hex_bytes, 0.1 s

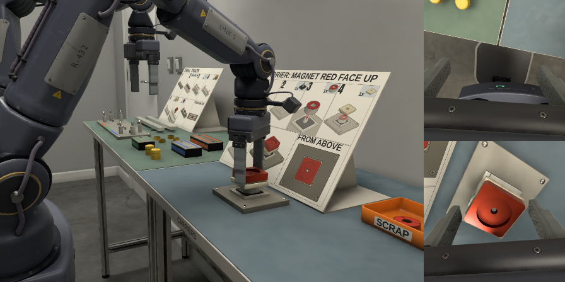R 79 214 730, 0 100 0, -47 0 -88, 86. L -178 60 964, 0 100 0, 55 0 -84, 110. Camera 275, 0 20 98, 100 -1 0

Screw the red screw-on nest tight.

80080080080180057D385800800800800800800000
